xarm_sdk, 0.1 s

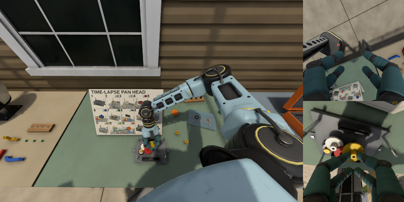R 303 -151 77, -42 10 -90, -26 -97 2, 9, tips 18 -12 130, 19 13 131, -19 9 130, -19 -10 130. L 236 472 372, 0 0 -100, 82 57 0, 40, tips 19 28 131, 19 -28 131, -19 -28 131, -19 27 131. Base. Head -30 48. Camera 120 -39 675, 58 -33 -74, -50 -87 0
right.set_servo_cartesian([303.3, -151.4, 77.3, 179.0, 25.7, -15.5])
right.set_gripper_position(70)
right.move_thumb(18.1, -12.5, 130.3)
right.move_index(18.6, 13.0, 131.2)
right.move_middle(-18.6, 9.1, 129.7)
right.move_ring(-18.6, -9.7, 129.8)
left.set_servo_cartesian([235.9, 471.9, 371.8, 179.9, 0.2, 124.9])
left.set_gripper_position(304)
left.move_thumb(18.6, 28.1, 131.1)
left.move_index(18.6, -28.1, 131.3)
left.move_middle(-18.6, -28.1, 131.3)
left.move_ring(-18.6, 27.5, 131.2)
base.move(0.0, 0.0, 0.0)
head.move(-30.0, 48.0)

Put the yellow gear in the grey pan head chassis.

right.set_servo_cartesian([302.0, -150.7, 71.0, 179.0, 25.7, -15.5])
right.set_gripper_position(0)
right.move_thumb(18.1, -9.9, 129.5)
right.move_index(18.6, 6.7, 129.0)
right.move_middle(-18.6, 8.9, 129.3)
right.move_ring(-18.6, -9.5, 129.3)
left.set_servo_cartesian([235.8, 472.3, 371.5, 179.8, 0.2, 124.9])
left.set_gripper_position(307)
left.move_thumb(18.6, 27.8, 131.2)
left.move_index(18.6, -28.5, 131.3)
left.move_middle(-18.6, -28.5, 131.3)
left.move_ring(-18.6, 28.6, 131.3)
